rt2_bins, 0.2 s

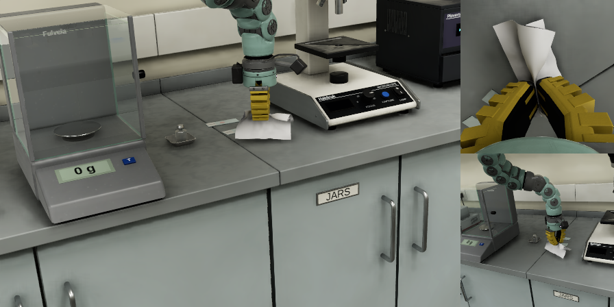R 394 -68 56, 0 1 -100, -85 52 1, 0. Camera -857 555 496, 86 -37 -35, -42 -91 -6

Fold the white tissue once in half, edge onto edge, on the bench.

0 128 128 143 128 128 128 254
